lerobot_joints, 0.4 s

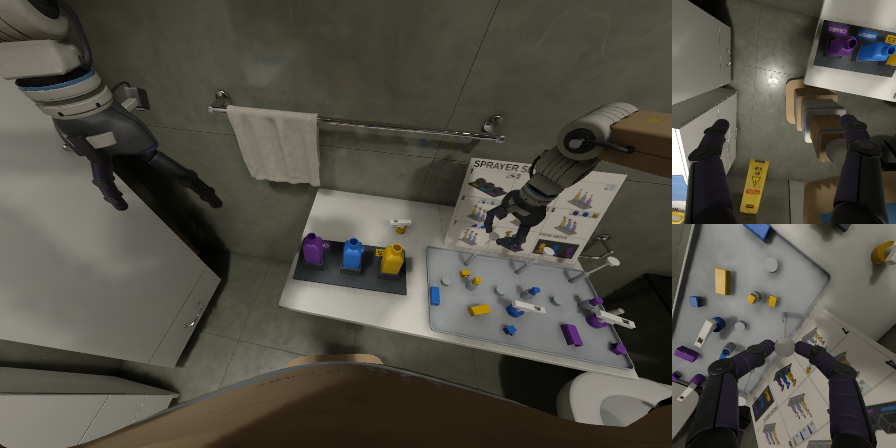R joints 96 50 -115 74 -71 9 98, 425 -452 180, 0 0 -100, 96 29 0, 22, tips 0 -19 146, 0 20 146. L joints 146 31 -124 113 -71 42 -105, 342 256 426, 0 0 -100, 0 -100 0, 126, tips 0 75 146, 0 -74 147. Torso joints 624. Base. Camera 91 -4 686, 61 -2 -79, -3 -100 0
{"right_j1.pos": 95.9, "right_j2.pos": 49.6, "right_j3.pos": -115.0, "right_j4.pos": 73.9, "right_j5.pos": -70.8, "right_j6.pos": 8.9, "right_j7.pos": 98.0, "right_grip.pos": 17, "right_thumb_x.pos": 0.0, "right_thumb_y.pos": -18.8, "right_thumb_z.pos": 146.3, "right_index_x.pos": 0.0, "right_index_y.pos": 19.6, "right_index_z.pos": 146.4, "left_j1.pos": 145.8, "left_j2.pos": 30.7, "left_j3.pos": -123.9, "left_j4.pos": 113.1, "left_j5.pos": -70.8, "left_j6.pos": 41.7, "left_j7.pos": -104.8, "left_grip.pos": 100, "left_thumb_x.pos": 0.0, "left_thumb_y.pos": 74.6, "left_thumb_z.pos": 146.0, "left_index_x.pos": 0.0, "left_index_y.pos": -74.1, "left_index_z.pos": 146.5, "t1.pos": 624.0, "forward.pos": 0.0, "left.pos": 0.0, "turn_left.pos": 0.0}

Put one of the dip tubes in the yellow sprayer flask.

{"right_j1.pos": 104.1, "right_j2.pos": 49.7, "right_j3.pos": -118.2, "right_j4.pos": 76.4, "right_j5.pos": -75.0, "right_j6.pos": 12.7, "right_j7.pos": 99.2, "right_grip.pos": 5, "right_thumb_x.pos": 0.0, "right_thumb_y.pos": -15.3, "right_thumb_z.pos": 145.4, "right_index_x.pos": 0.0, "right_index_y.pos": 14.4, "right_index_z.pos": 145.1, "left_j1.pos": 145.8, "left_j2.pos": 30.7, "left_j3.pos": -123.9, "left_j4.pos": 113.1, "left_j5.pos": -70.7, "left_j6.pos": 41.7, "left_j7.pos": -104.8, "left_grip.pos": 100, "left_thumb_x.pos": 0.0, "left_thumb_y.pos": 74.6, "left_thumb_z.pos": 146.0, "left_index_x.pos": 0.0, "left_index_y.pos": -74.1, "left_index_z.pos": 146.5, "t1.pos": 624.2, "forward.pos": 0.0, "left.pos": 0.0, "turn_left.pos": 0.0}
